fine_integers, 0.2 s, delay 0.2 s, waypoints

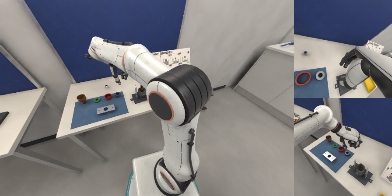R 641 168 173, 1 1 -100, 84 -55 0, 45, tips 22 35 176, 34 101 178, 9 101 178, -14 57 94, -30 55 84. Camera 19 137 592, 68 -17 -72, -25 -97 0
64080,16788,17295,-27644,-14902,-152,4461,2166,3477,17631,3371,10056,17837,886,10081,17786,-1411,5711,9354,-2988,5520,8425

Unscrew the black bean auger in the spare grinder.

62677,12313,19485,-30220,-8723,-5,3529,2169,4017,17598,3333,9556,17788,886,9681,17686,-1406,5796,9318,-3018,5493,8418
